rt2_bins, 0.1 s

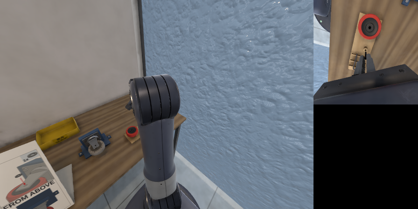R 419 -187 112, 0 1 -100, 85 53 1, 8. Base. Camera 1 91 585, 55 -57 -61, -72 -70 0

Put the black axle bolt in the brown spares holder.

0 128 128 126 128 128 128 255 128 128 128
